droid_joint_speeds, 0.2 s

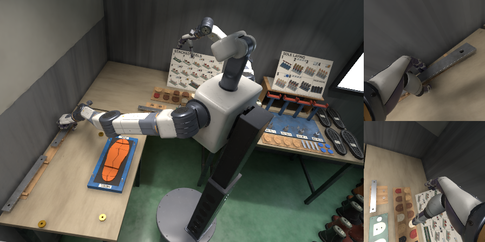R joints 73 62 -43 112 -112 95 -141, 538 -317 432, 0 0 -100, 100 0 0, 96, tips 15 -12 123, 21 106 124, 4 106 125, -13 107 122, -28 104 102. L joints 62 25 -86 32 35 -39 73, 749 395 22, 10 7 -99, -82 -56 -12, 44, tips 15 -22 125, 24 -79 126, 6 -82 126, -10 -41 66, -21 -39 60. Torso joints 813. Camera -263 742 1066, 41 -61 -68, -73 -67 16

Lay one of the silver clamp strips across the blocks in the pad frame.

[0.00, 0.00, 0.00, 0.00, 0.00, 0.00, 0.00, 0.00, 0.000, 0.000, 0.000, 0.000, 0.000, 0.000, 0.000, 0.000, 0.000, 0.000, 0.000, 0.000, 0.000, 0.000, 0.000, 0.00, 0.00, 0.00, 0.00, 0.00, 0.00, 0.00, 0.58, 0.000, -0.012, 0.000, 0.000, 0.000, 0.000, 0.000, 0.000, 0.000, 0.000, 0.000, 0.000, 0.000, 0.000, 0.000, 0.000]
